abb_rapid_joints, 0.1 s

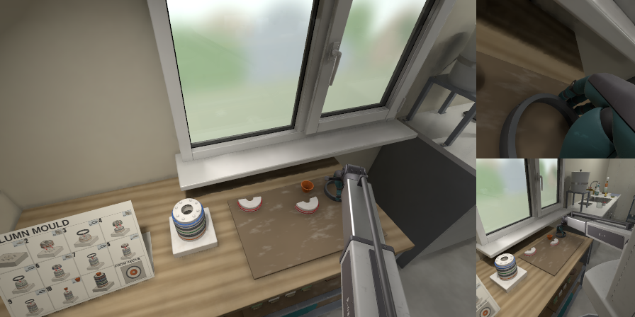R joints -4 78 254 0 -42 -8, 870 68 39, -1 -9 -100, 98 18 -3, 93, tips 16 -18 118, 21 109 116, 4 110 121, -13 107 119, -29 101 99. Torso joints 717. Base. Camera 30 205 883, 68 30 -68, 40 -92 0
MoveAbsJ [-4.0,77.8,254.4,-0.2,-42.0,-7.7], vmax, fine, tool0;
g_MoveTo 93.1;
Set_thumb [16.4,-18.4,118.2];
Set_index [21.3,108.5,116.4];
Set_middle [4.0,110.3,120.6];
Set_ring [-12.5,107.1,118.6];
Set_little [-28.7,100.9,98.7];
Set_torso [716.9];
Set_base [0.0,0.0,0.0];

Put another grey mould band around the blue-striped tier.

MoveAbsJ [-3.9,78.1,254.1,-0.2,-42.4,-7.7], vmax, fine, tool0;
Set_thumb [14.4,-9.4,120.1];
Set_index [21.3,100.5,119.4];
Set_middle [4.0,103.2,123.3];
Set_ring [-12.5,106.1,119.6];
Set_little [-28.7,99.3,100.0];
